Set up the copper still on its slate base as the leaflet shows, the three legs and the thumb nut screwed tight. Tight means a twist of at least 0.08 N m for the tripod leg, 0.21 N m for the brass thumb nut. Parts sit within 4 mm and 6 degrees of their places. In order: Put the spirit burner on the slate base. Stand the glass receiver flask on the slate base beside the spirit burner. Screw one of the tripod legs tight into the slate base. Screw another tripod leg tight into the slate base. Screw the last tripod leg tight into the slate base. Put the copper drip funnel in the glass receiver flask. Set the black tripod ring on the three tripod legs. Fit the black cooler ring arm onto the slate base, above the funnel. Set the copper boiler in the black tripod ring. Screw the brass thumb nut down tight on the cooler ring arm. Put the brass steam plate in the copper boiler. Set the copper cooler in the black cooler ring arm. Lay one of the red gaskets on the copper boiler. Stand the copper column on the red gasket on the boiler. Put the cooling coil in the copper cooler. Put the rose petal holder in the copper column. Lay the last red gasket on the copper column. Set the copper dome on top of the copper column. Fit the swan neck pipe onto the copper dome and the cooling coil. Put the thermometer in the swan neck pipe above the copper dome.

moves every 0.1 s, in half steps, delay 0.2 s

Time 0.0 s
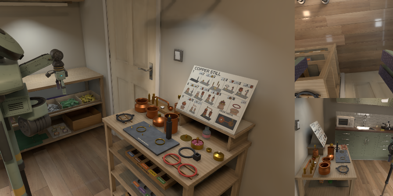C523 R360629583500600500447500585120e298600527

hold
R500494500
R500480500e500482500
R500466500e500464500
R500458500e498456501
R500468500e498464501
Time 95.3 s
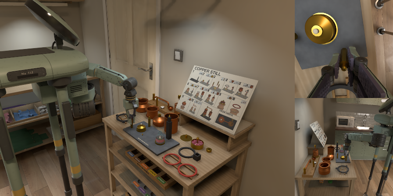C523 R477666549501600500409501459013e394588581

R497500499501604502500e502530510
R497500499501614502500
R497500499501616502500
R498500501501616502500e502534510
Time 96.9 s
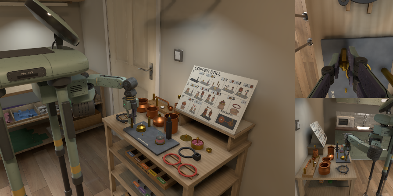C523 R477666549500600500592500540013e396614587

R500500500500616500500e503518501
R500500500500618500500
R499500498500616500500e500494500
R499500498500614500500e497480499
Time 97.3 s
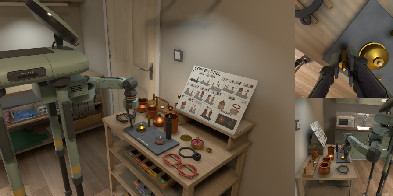C523 R477666549500600500590500457013e396618588

R499500498500614500500
R499500498500616500500e503512501
R499500498500614500500
R499500498500594500500
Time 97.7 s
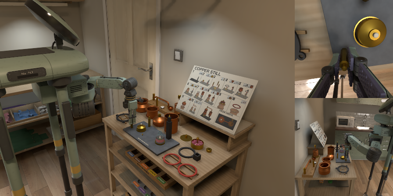C523 R477666549500600500518500402013e396618587

R499500498501568502500
R499500498501536502500
hold
hold
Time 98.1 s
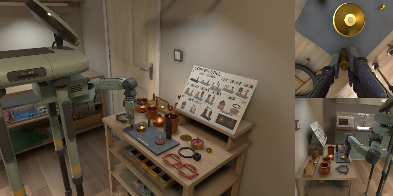C523 R477666549500600501469501405013e397621588

hold
R499500498500500500514
R499500498500500500510
hold
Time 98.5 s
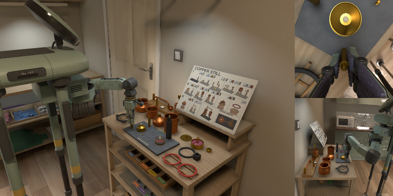C523 R477666549500600501466501406013e397621588

hold
R500500500500486500500e497492499
R500500500500464500500
R498500501500434500500
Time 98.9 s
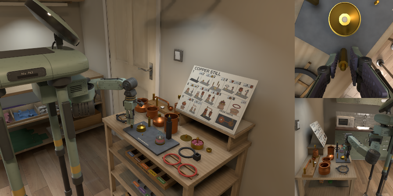C523 R477666549500600501469501405023e397620588

R500500500498404501500e496484500
R500500500499390498500
R500498500500384500500e494474500
R500498500500382500500
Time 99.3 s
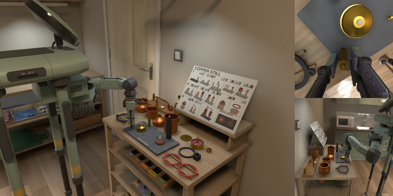C523 R477666549500600500531500405023e396617588

R500500500500384500500e493470498
R500502500499382498500
R500500500500384500500
R500500500500384500500e497474499
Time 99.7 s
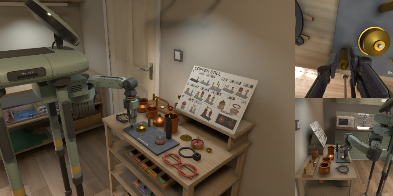C523 R477666549500600500592500461023e395611587

R500500500500382500500
R500500500499384498500e493470494
R500500500499382498500
R500500500500382500500e498468494
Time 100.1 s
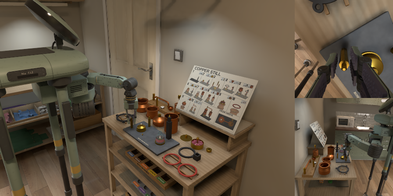C523 R477666549500600500590500544023e395606586

R500498500500384500500
R500498500500384500500e498466494
R500500500499384498500
R500500500499380498500e497464491
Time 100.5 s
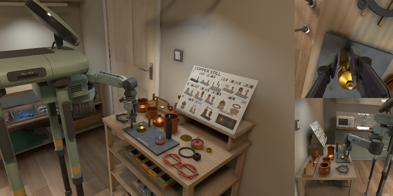C523 R477666549500600501526499596023e395599585

R500500500497382499500
R500500500498384501500e500462489
R500500500500384500500
R500500500500396500500e500498500
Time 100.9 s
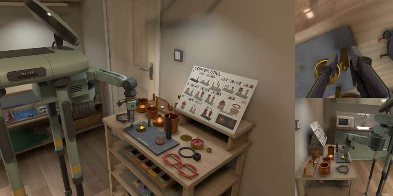C523 R477666549500600500444500583023e394592583

R500500500500416500500
R501500502500446500486
R500500500500476500500
hold
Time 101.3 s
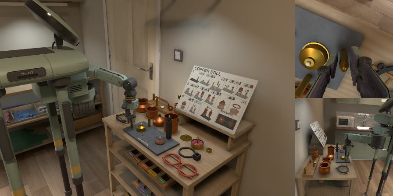C523 R477666549500600500408500538023e395590583

R500500500
hold
hold
R498500501500512500495
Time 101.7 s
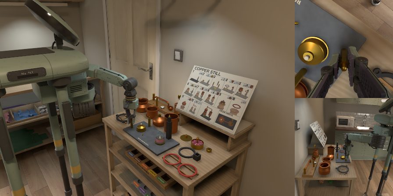C523 R477666549500600500406500533014e394590582

R498500501500534500500
R498500501500564500500
R498500501500592500500
R498500501500610500500
